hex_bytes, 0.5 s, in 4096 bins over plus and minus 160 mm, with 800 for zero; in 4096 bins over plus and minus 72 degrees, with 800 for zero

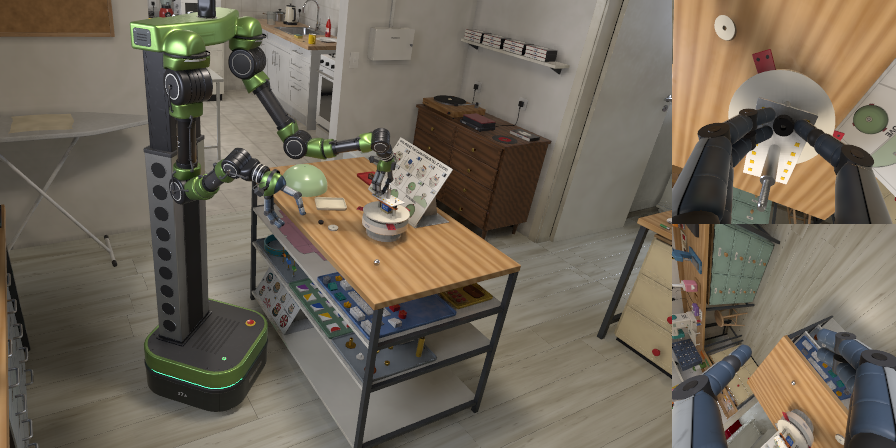R -75 768 1480, 56 78 -29, -75 62 22, 72, tips 0 -45 145, 12 44 147, -12 44 147. L 270 909 2056, -5 100 -6, 67 8 74, 21, tips 0 20 144, 12 -17 146, -12 -19 146. Base. Camera 1093, 4 47 88, 100 -9 0

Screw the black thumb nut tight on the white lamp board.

8008008008008008006C68008008008008008008008008008098017FC7FE7D35C4D018008178058007D18018007EE800800800800
